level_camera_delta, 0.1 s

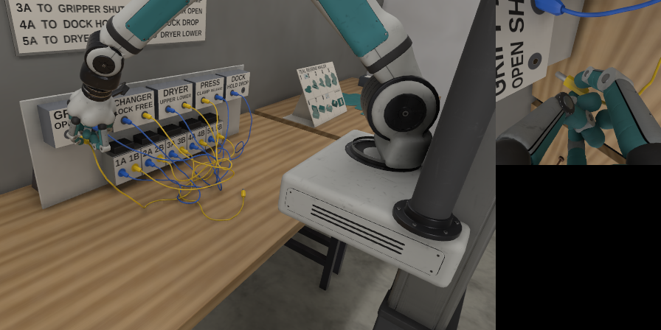R -366 356 785, -38 88 29, 17 38 -91, 29, tips 0 29 98, 10 -7 145, 16 22 108, -10 7 145, 15 5 119. Base. Camera 593, 4 45 89, 100 -9 0

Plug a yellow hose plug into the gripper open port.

R477503517503496500496t500499502i484510488m500500500r514488489l501500498 B500500500
